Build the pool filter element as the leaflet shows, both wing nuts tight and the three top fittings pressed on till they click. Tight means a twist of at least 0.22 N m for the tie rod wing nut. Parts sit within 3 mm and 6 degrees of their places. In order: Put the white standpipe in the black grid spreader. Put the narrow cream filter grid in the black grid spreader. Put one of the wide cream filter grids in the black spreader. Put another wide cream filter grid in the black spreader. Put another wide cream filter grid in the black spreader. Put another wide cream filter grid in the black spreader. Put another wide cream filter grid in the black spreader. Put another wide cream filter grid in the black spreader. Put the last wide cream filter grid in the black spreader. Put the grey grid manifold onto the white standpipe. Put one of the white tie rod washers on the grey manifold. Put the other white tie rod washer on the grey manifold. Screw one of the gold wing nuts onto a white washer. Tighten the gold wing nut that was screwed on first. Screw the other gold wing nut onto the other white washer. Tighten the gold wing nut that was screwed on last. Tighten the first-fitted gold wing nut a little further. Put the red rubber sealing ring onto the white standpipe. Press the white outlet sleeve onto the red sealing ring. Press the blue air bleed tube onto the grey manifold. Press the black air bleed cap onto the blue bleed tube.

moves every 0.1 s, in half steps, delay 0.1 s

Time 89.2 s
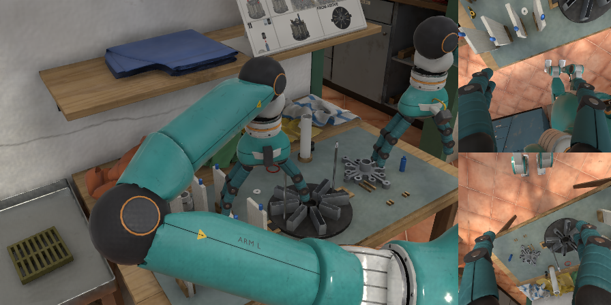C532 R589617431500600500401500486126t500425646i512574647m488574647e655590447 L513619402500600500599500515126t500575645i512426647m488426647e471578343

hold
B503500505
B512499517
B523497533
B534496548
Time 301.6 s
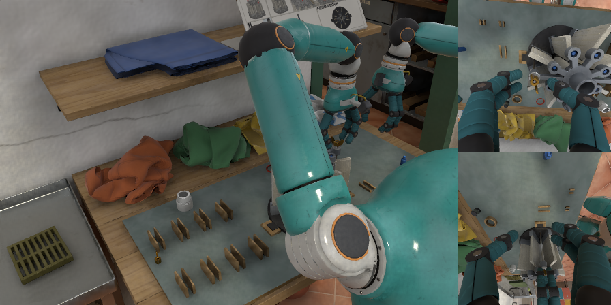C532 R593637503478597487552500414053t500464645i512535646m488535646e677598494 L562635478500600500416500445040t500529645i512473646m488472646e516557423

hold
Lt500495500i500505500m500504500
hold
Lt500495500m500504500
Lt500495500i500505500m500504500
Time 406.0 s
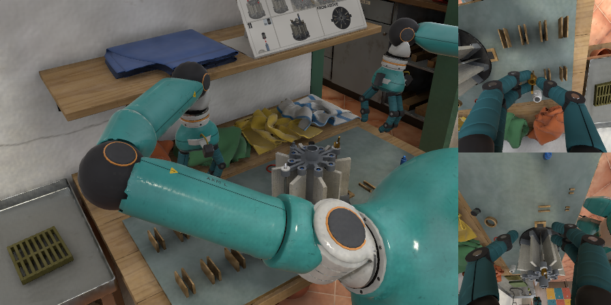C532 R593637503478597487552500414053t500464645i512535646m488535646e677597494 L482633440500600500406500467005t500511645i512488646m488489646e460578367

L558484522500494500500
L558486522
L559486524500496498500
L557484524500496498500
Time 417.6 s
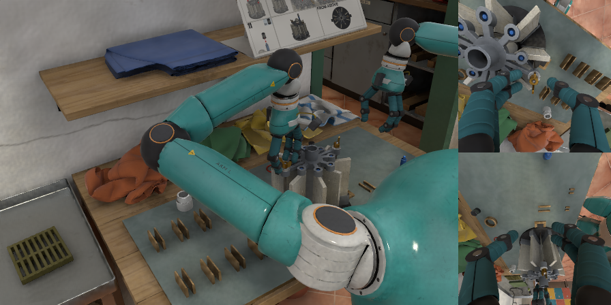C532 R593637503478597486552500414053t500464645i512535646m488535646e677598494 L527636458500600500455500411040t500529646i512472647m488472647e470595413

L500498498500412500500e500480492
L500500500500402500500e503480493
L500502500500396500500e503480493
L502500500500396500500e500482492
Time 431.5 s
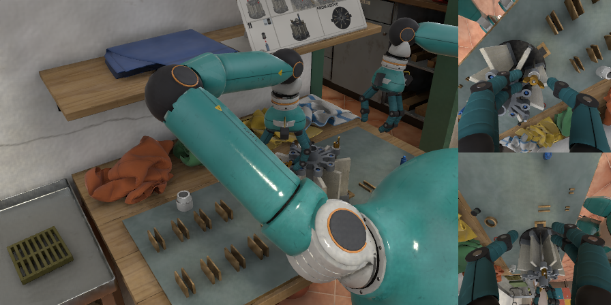C532 R593637503478597487552500414053t500464645i512535646m488535646e677597494 L528636458500600500400500507040t500529646i512472647m488472646e479565403

L500502498500418500500
L500500500500438500500
L500500500500458500500
L500500500500478500500
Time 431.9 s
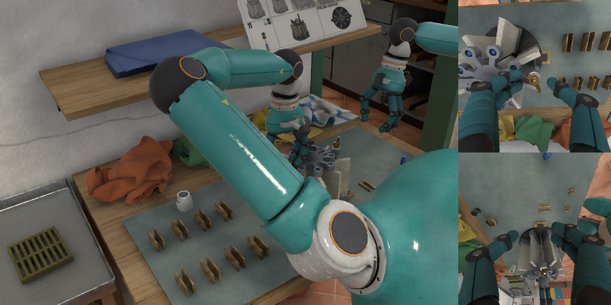C532 R593637503478597486552500414053t500464645i512535646m488535646e677597494 L527636458500600500413500452040t500529646i512472647m488472646e481561401

hold
hold
Lt500495500i500505500m500504500
hold
Lt500495500i500505500m500504500
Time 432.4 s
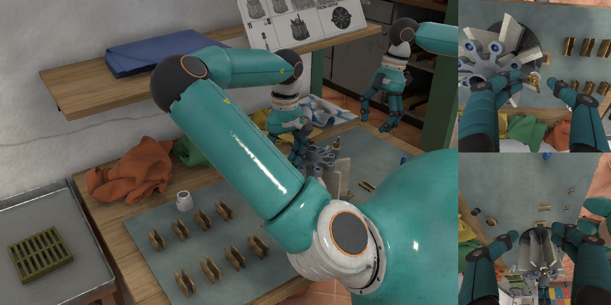C532 R593637503478597487552500414053t500464645i512535646m488535646e677597494 L527636458500600500414500449036t500527646i512474647m488474646e482561401

Lt500495500i500505500m500504500
Lt500495500i500505500m500504500
Lt500495500i500505500m500504500
Lt500495500i500505500m500504500
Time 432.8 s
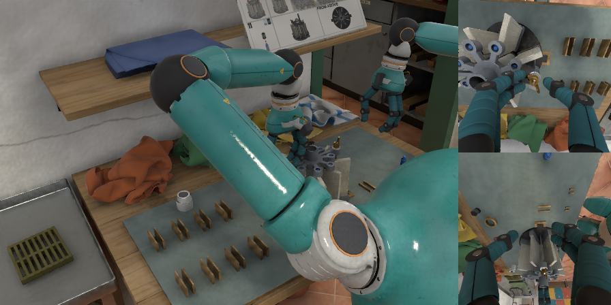C532 R593637503478597487552500414053t500464645i512535646m488535646e677597494 L527636458500600500414500449026t500521646i512479647m488478646e482561401

Lt500495500i500505500m500504500
Lt500495500i500505500m500504500
Lt500495500i500502500m500504501
Lt500495500i500500499m500504501
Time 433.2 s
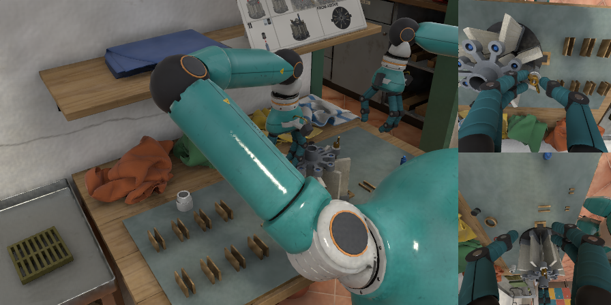C532 R593637503478597487552500414053t500464645i512535646m488535646e677597494 L527636458500600500414500449014t500515646i512484647m488483646e482561401

Lt500500499m500505500
Lt500501499m500506499
Li500501500m500506500
Lm500505500
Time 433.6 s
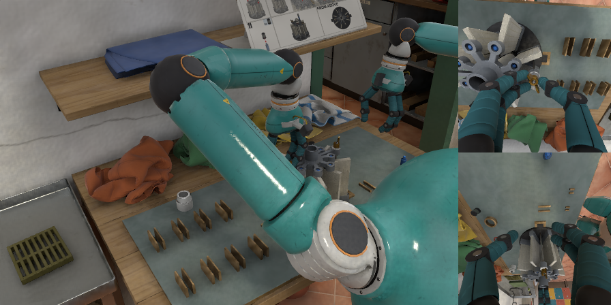C532 R593637503478597487552500414053t500464645i512535646m488535646e677597494 L527636458500600500414500449012t500514645i512483647m488488647e481561401

Lm500505500
Lm500501500
Lt500495498i500504498m500503498
Lt500492497i500506498m500505497
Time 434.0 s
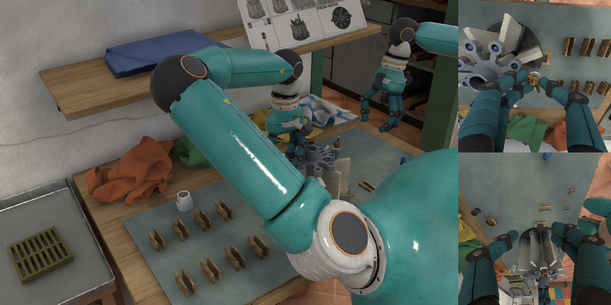C532 R593637503478597487552500414053t500464645i512535646m488535646e677597494 L527636458500600500414500449010t500515645i512483647m488492647e482561401

Lt500496499i500504499m500503499
Lm500502499
Lt500496499i500505499m500503499
L500500500500512500500t500494498i500506498
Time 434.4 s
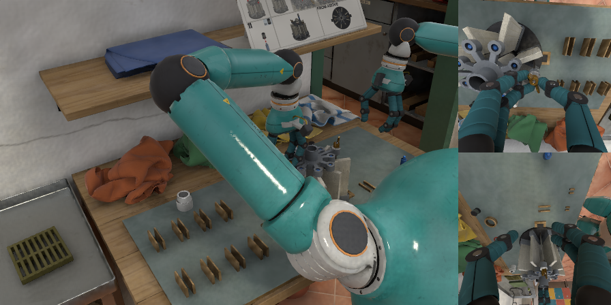C532 R593637503478597487552500414053t500464645i512535646m488535646e677597494 L527636458500600500414500449008t500514645i512484647m488493646e481561401

L500500500500528500500
L500500500500546500500t500493497i500507497m500504498
L502500500500564500500m500505498
L502500500500580500500t500493497i500507498e491514506
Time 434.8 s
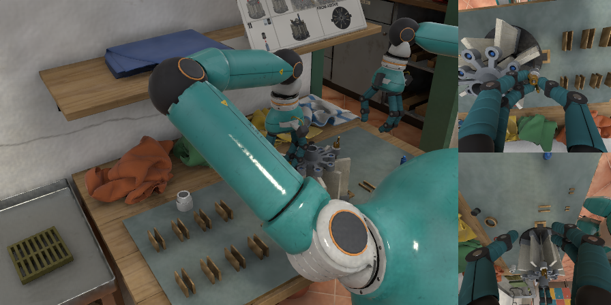C532 R593637503478597487552500414053t500464645i512535646m488535646e677597494 L527636458500600500406500467007t500513645i512485646m488494646e480562402

L502498500500594500500t500493497e491516506
L502498500500600500500t500492497i500507498e487520507
L502500500500600500500t500491496i500508497e488524509
L502500498500600500500e490522508
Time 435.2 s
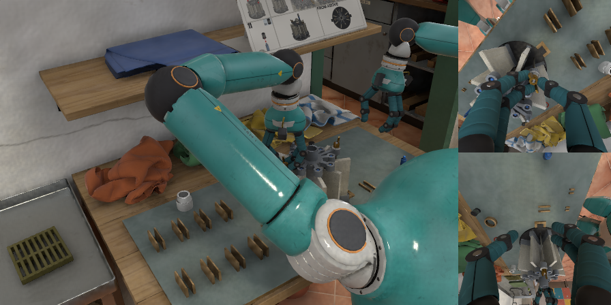C532 R593637503478597486552500414053t500464645i512535646m488535646e677597494 L528636458500600500405500532004t500512644i512486646m488496645e478566403

L500498498500600500500e490522508
L500498498500600500500m500504499e490520508
L500500498500600500500e492520508
L500500498500600502500
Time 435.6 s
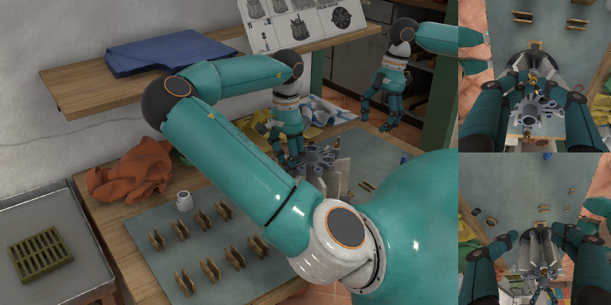C532 R593637503478597487552500414053t500464645i512535646m488535646e677597494 L528636458500600500452500587004t500512644i512486646m488496645e475571405

L498500498500600502500
L498500498500600500500
L498500498500600500500
L496500499500600500500e495516505
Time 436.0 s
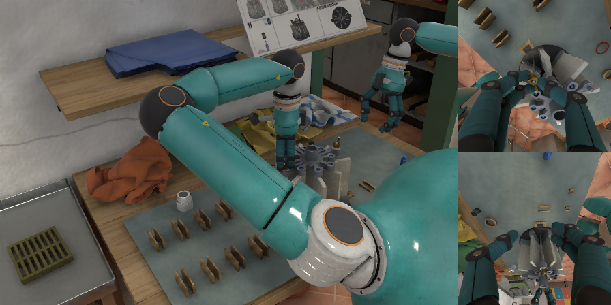C532 R593637503478597487552500414053t500464645i512535646m488535646e677597494 L529636458500600500524500597004t500512644i512486646m488496646e473576407

L496500499500600502500
L496500499500600502500
L496500501500600500500
L496500501500600500500e495516505
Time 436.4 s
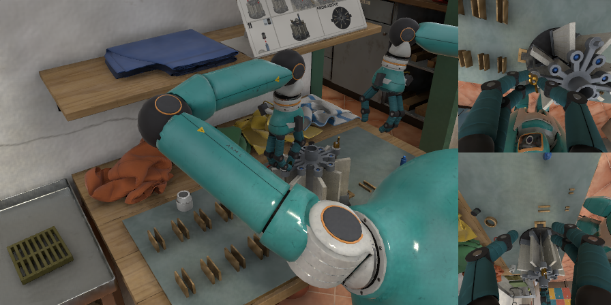C532 R593637503478597487552500414053t500464645i512535646m488535646e677598494 L528636457500600500588500547004t500512644i512486646m488496646e471582409

L496500501500598500500
L497500503500598502500
L497500503500600500500
L498500502500600500500e497516505
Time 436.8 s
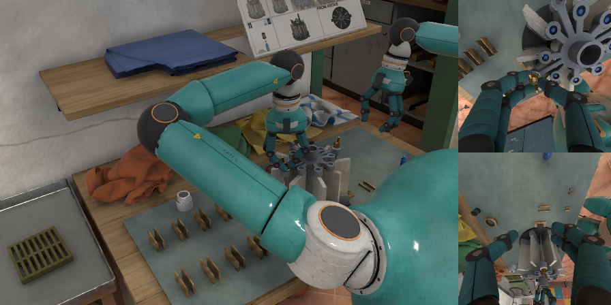C532 R593637503478597487552500414053t500464645i512535646m488535646e677597494 L528636457500600500599500484004t500512644i512486646m488496646e471585410

L498500502500600500500e497514505
L498498502500598500500e497518507
L499500504500600500500e497518507
L499500504500600500500e497518507
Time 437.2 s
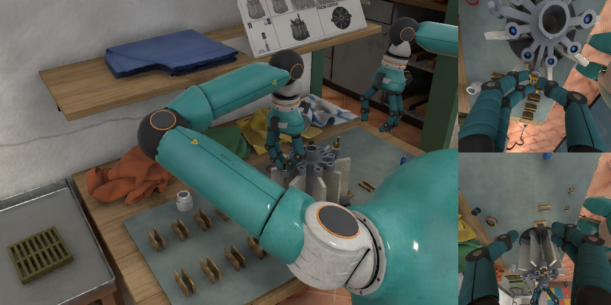C532 R593637503478597487552500414053t500464645i512535646m488535646e677598494 L528636457499600500562500421004t500512644i512487646m488496646e470588411

L501500504500600500500
L501500504500600500500
L501500504500600498500
L500500502500590498500e499514504
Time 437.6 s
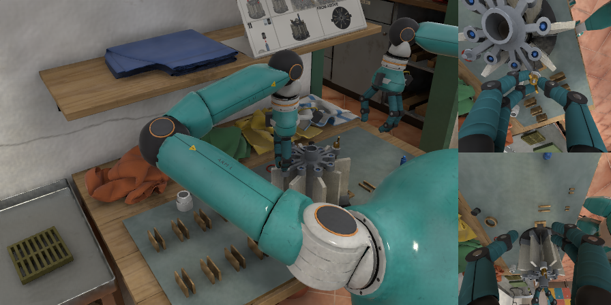C532 R593637503478597487552500414053t500464645i512535646m488535646e677598494 L527636457499600500492500400004t500512644i512487646m488496646e470593413

L502500502500580500500
L502500502500562500500
L502500502500546500500
L502500500500526500500
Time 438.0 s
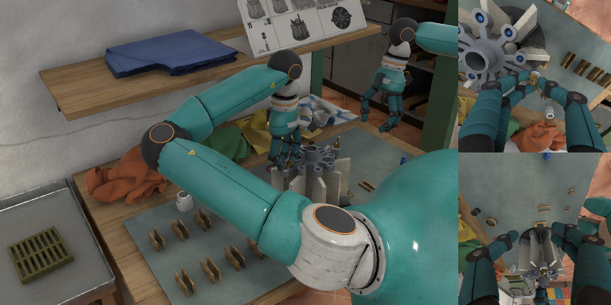C532 R593637503478597487552500414053t500464645i512535646m488535646e677598494 L527636458500600500438500422004t500512644i512487646m488496646e469596414

hold
L502500500
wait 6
Lt500495498i500503499m500501499
Lt500499500i500501500m500501500
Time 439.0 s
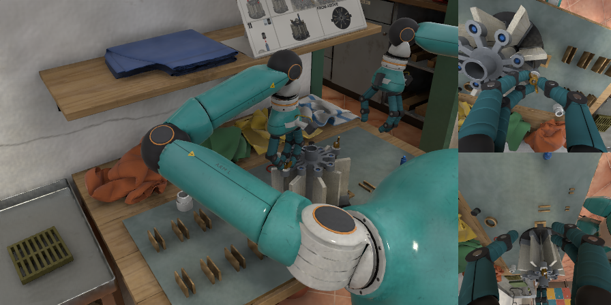C532 R593637503478597487552500414053t500464645i512535646m488535646e677598494 L527636458500600500429500430004t500512644i512487646m488496646e470597414

Lt500502500i500498500m500499500
Lt500503500i500497500m500497500
Lt500504500i500496500m500496500
Lt500508500i500492500m500486500
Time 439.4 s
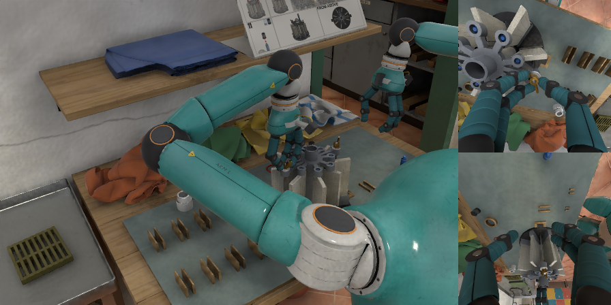C532 R593637503478597487552500414053t500464645i512535646m488535646e677598494 L527636458500600500429500429008t500515645i512485646m488495646e470597414

Lt500514500i500487500m500478500
Lt500511500i500490500m500478500
Lm500488501
hold
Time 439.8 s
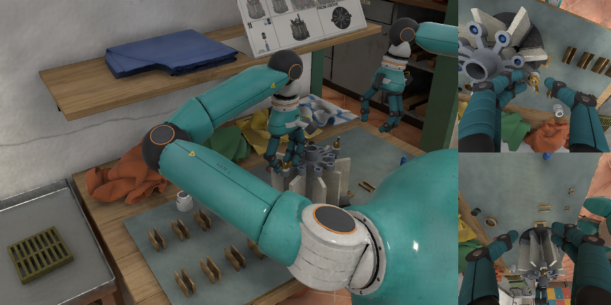C532 R593637503478597487552500414053t500464645i512535646m488535646e677598494 L527636458500600500429500429035t500527645i512474646m488476646e470597414

L500500500500496500500
L500498500500486500500
L500498500500476500500
L500500500500470500500
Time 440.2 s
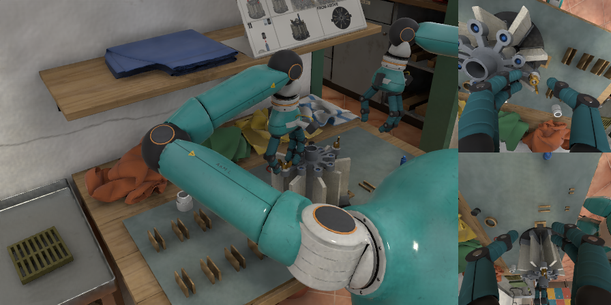C532 R593637503478597487552500414053t500464645i512535646m488535646e677598494 L527636458500600500432500426040t500529645i512472646m488472647e470597414

L500500498500458500500
L500500498500442500500e501484494
L500500500500426500500e500480492
L502500500500412500500e500480492
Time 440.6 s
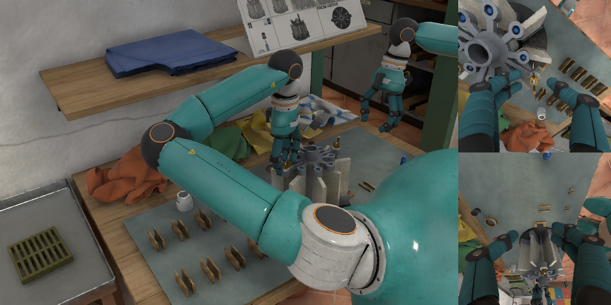C532 R593637503478597487552500414053t500464645i512535646m488535646e677597494 L527636457500600500459500409040t500529645i512472646m488472647e470595413

L500500500500404500500e501484494
L500498500500404500500e500482492
L500500500500404500500e500482492
L502502500500402500500e503482493
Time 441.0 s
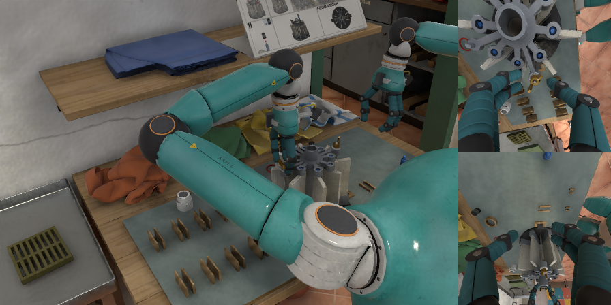C532 R593637503478597486552500414053t500464645i512535646m488535646e677598494 L528636457500600499535500406040t500529645i512472646m488472647e470590412

L502500500502402500500e502480491
L500500500500402500500e503482493
L500498500500402500500e503480493
L500500500500402500500e505482493
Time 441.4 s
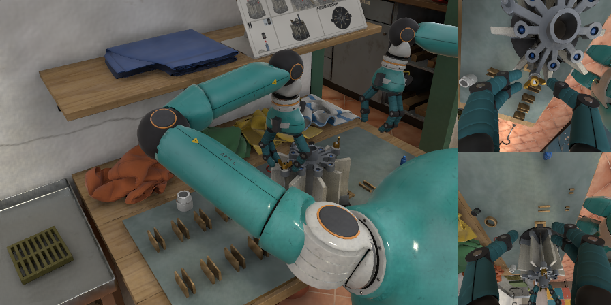C532 R593637503478597487552500414053t500464645i512535646m488535646e677597494 L528636457500600500584500446040t500529645i512472646m488472647e470587410

L500500500500402500500e505482493
L500500500500402500500e505482495
L502496502502402502500e507476492
L500502500500402500500e507480494
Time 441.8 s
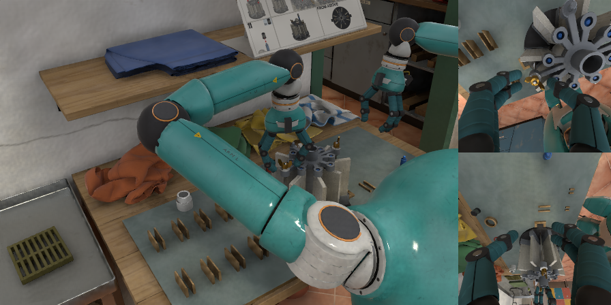C532 R593637503478597487552500414053t500464645i512535646m488535646e677597494 L528636458500600500597500525040t500529645i512472646m488472647e472581409

L500502502500408500500
L500498502500418500500
L500502500500432500500
L500498500500450500500
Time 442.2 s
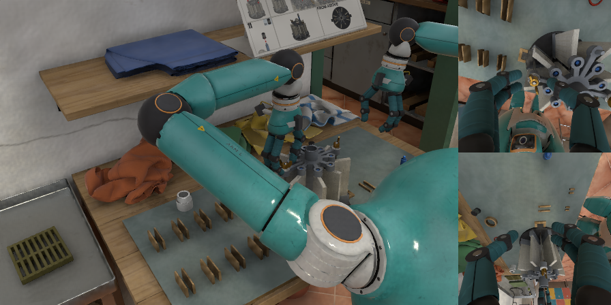C532 R593637503478597487552500414053t500464645i512535646m488535646e677597494 L528636458500600500567500574040t500529645i512472646m488472647e472579408

L500500500500470500500
L500500500500488500500
hold
hold
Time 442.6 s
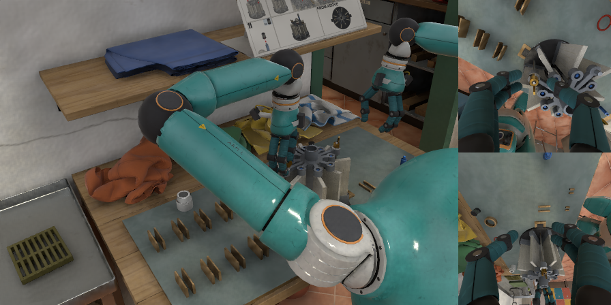C532 R593637503478597486552500414053t500464645i512535646m488535646e677597494 L528636458500600500546500589040t500529645i512472646m488472647e473578408

Lt500496501i500504501m500505500
hold
Lt500496500i500504500m500505500
Lt500495500i500505500m500505500
Lt500495500i500506500m500505500
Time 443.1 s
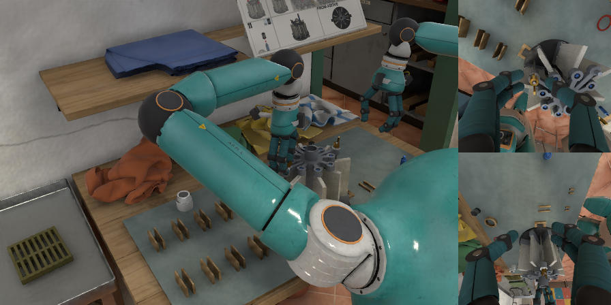C532 R593637503478597487552500414053t500464645i512535646m488535646e677597494 L528636458500600500546500589032t500525646i512475647m488476647e473578407

Lt500495500m500505500
Lt500495500i500505500m500505500
Lt500495500i500506500m500505500
Lt500495500i500506500m500505500
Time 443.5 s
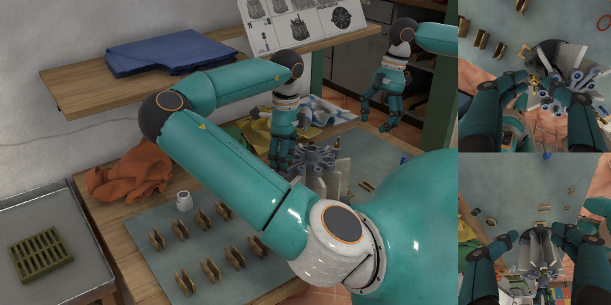C532 R593637503478597487552500414053t500464645i512535646m488535646e677597494 L528636458500600500546500589021t500519646i512481647m488482647e473578408

Lt500495500i500506500m500505500
Lt500495500i500506500m500505500
Lt500499500i500506500m500505500
Lt500501500i500506500m500506500
